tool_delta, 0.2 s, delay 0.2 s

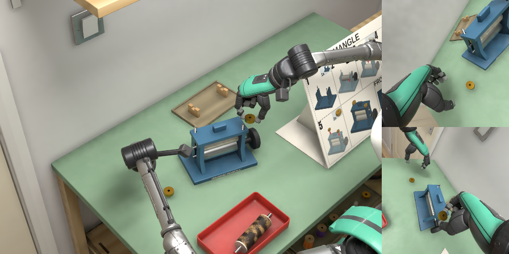R 157 973 1030, 1 100 0, -93 1 36, 12, tips 15 27 124, 15 65 126, 7 44 67, -10 41 60, -21 40 55. L -103 1065 910, 0 100 0, 14 0 -99, 56, tips 15 -11 124, 21 -82 126, 4 -82 125, -13 -83 121, -28 -85 109. Base. Camera 1967, 0 70 71, 100 -1 0

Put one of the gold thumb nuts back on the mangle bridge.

R493517501500500500488t500505499i501494499m500500500r500500499l500500500 L500500500500500500499t500500500i500500500m500500500r500500500l500500500 B500500500
